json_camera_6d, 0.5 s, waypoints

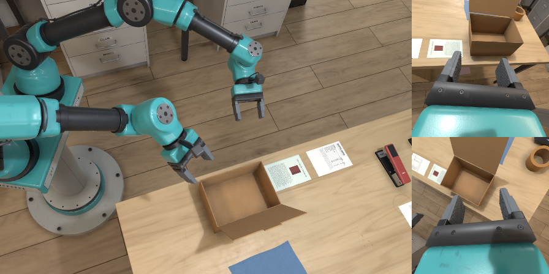R -20 81 908, 55 69 47, -55 72 -42, 70. L 145 -71 1127, 13 99 -10, -98 11 -15, 70. Camera 1137, 8 -45 -89
{"right": {"position": [-0.020, 0.081, 0.908], "rotation": [0.631, 0.028, -0.775, -0.552, 0.719, -0.423], "gripper": 0.070}, "left": {"position": [0.145, -0.071, 1.127], "rotation": [0.139, -0.117, -0.983, -0.982, 0.110, -0.152], "gripper": 0.070}}

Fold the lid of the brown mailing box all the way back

{"done": true}
